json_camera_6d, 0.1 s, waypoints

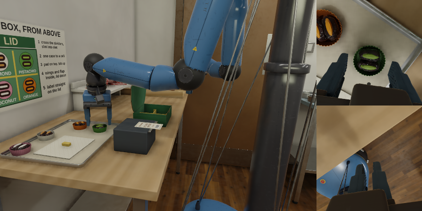R 195 -87 1268, -10 95 29, 58 -18 79, 14. L -229 61 779, -6 90 43, 98 -2 20, 68. Base. Camera 1100, 3 -97 -24
{"right": {"position": [0.195, -0.087, 1.268], "rotation": [-0.806, -0.244, 0.539, 0.584, -0.181, 0.791], "gripper": 0.014}, "left": {"position": [-0.229, 0.061, 0.779], "rotation": [-0.187, -0.436, 0.880, 0.980, -0.024, 0.197], "gripper": 0.068}, "base": [0.000, 0.000, 0.000]}

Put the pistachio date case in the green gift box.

{"right": {"position": [0.195, -0.087, 1.267], "rotation": [-0.806, -0.247, 0.538, 0.584, -0.184, 0.790], "gripper": 0.014}, "left": {"position": [-0.230, 0.070, 0.783], "rotation": [-0.199, -0.443, 0.874, 0.978, -0.027, 0.208], "gripper": 0.068}, "base": [0.000, 0.000, 0.000]}
